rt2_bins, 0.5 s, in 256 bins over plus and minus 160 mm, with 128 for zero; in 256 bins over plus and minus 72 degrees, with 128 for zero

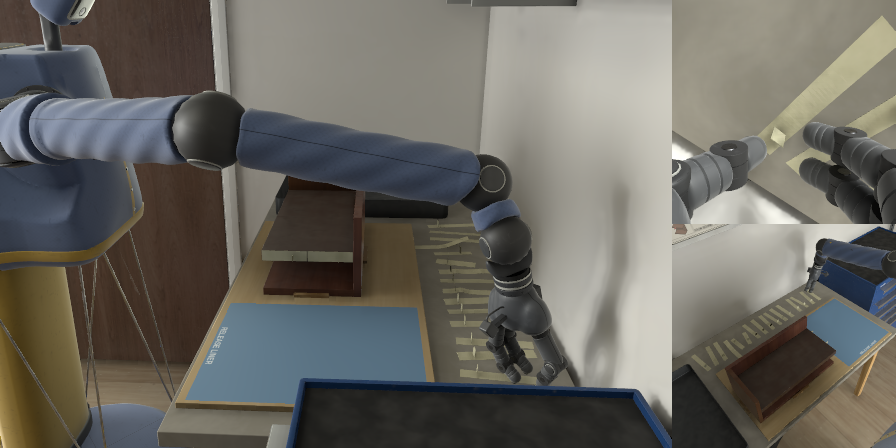R 1084 -527 43, 26 9 -96, -59 80 -9, 26, tips 0 -25 176, 15 24 178, -15 23 178. Base. Camera 815 -1462 649, -6 94 -34, 100 7 0

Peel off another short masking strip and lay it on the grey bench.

0 72 150 170 128 129 150 211 128 128 128 128 128 128 128 128 128 128 128 128
